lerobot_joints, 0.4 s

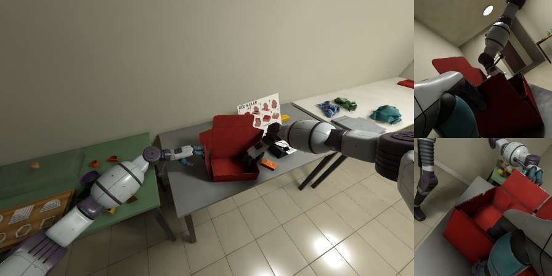R joints 91 44 -108 68 -45 62 76, 696 -279 809, 1 3 -100, -28 96 3, 3, tips 25 43 154, 31 69 153, 8 65 146. L joints 38 39 -38 98 102 -40 -62, 658 54 889, 22 -54 -81, -30 76 -58, 60, tips 21 -18 153, 30 -98 155, 6 -98 155. Torso joints 533. Base. Head 0 42. Camera 157 0 1516, 74 0 -67, 0 -100 0
{"right_j1.pos": 90.6, "right_j2.pos": 44.5, "right_j3.pos": -107.8, "right_j4.pos": 68.1, "right_j5.pos": -44.8, "right_j6.pos": 61.6, "right_j7.pos": 75.9, "right_grip.pos": 3, "right_thumb_x.pos": 25.2, "right_thumb_y.pos": 43.0, "right_thumb_z.pos": 154.0, "right_index_x.pos": 30.6, "right_index_y.pos": 68.6, "right_index_z.pos": 153.5, "right_middle_x.pos": 8.4, "right_middle_y.pos": 64.6, "right_middle_z.pos": 146.3, "left_j1.pos": 38.3, "left_j2.pos": 38.7, "left_j3.pos": -37.7, "left_j4.pos": 97.5, "left_j5.pos": 101.8, "left_j6.pos": -39.7, "left_j7.pos": -62.2, "left_grip.pos": 50, "left_thumb_x.pos": 21.4, "left_thumb_y.pos": -17.6, "left_thumb_z.pos": 153.2, "left_index_x.pos": 30.2, "left_index_y.pos": -97.6, "left_index_z.pos": 154.7, "left_middle_x.pos": 5.7, "left_middle_y.pos": -98.2, "left_middle_z.pos": 154.6, "t1.pos": 532.8, "forward.pos": 0.0, "left.pos": 0.0, "turn_left.pos": 0.0, "pan.pos": -0.1, "tilt.pos": 42.1}

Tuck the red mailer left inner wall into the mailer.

{"right_j1.pos": 90.5, "right_j2.pos": 44.5, "right_j3.pos": -107.7, "right_j4.pos": 68.1, "right_j5.pos": -44.7, "right_j6.pos": 61.6, "right_j7.pos": 75.8, "right_grip.pos": 0, "right_thumb_x.pos": 23.7, "right_thumb_y.pos": 65.7, "right_thumb_z.pos": 145.8, "right_index_x.pos": 29.9, "right_index_y.pos": 58.2, "right_index_z.pos": 149.4, "right_middle_x.pos": 7.4, "right_middle_y.pos": 55.2, "right_middle_z.pos": 140.4, "left_j1.pos": 38.6, "left_j2.pos": 38.3, "left_j3.pos": -38.1, "left_j4.pos": 97.7, "left_j5.pos": 101.0, "left_j6.pos": -39.4, "left_j7.pos": -61.4, "left_grip.pos": 51, "left_thumb_x.pos": 21.6, "left_thumb_y.pos": -18.2, "left_thumb_z.pos": 153.3, "left_index_x.pos": 30.2, "left_index_y.pos": -97.9, "left_index_z.pos": 154.7, "left_middle_x.pos": 5.6, "left_middle_y.pos": -98.6, "left_middle_z.pos": 154.2, "t1.pos": 532.8, "forward.pos": 0.1, "left.pos": 0.0, "turn_left.pos": 0.0, "pan.pos": -0.1, "tilt.pos": 42.1}
